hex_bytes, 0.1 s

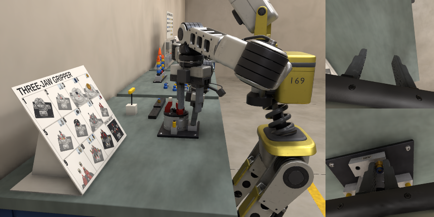R 117 353 1120, -14 99 2, -14 0 -99, 14. L 78 228 868, 0 100 0, 79 0 -62, 50. Base. Camera 1257, 0 26 97, 100 0 0

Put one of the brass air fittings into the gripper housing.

800800800800800800C298008008008008008008AD800800800
